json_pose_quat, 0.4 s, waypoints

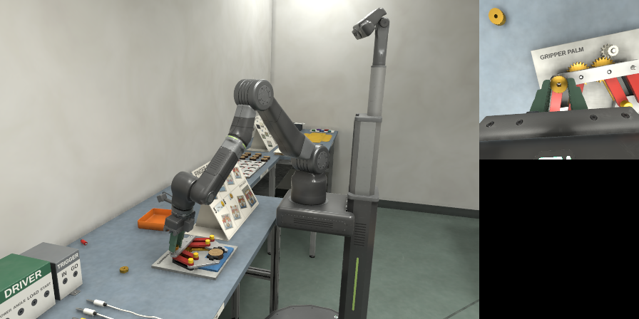R 429 478 73, 23 -3 -97, -10 -99 0, 26. Base. Camera -125 1458 644, 31 -92 -24, -95 -32 0
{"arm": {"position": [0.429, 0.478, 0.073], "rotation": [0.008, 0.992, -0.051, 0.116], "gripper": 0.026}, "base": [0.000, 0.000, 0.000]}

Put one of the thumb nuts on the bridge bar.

{"arm": {"position": [0.429, 0.479, 0.063], "rotation": [0.014, 0.988, -0.103, 0.119], "gripper": 0.000}}
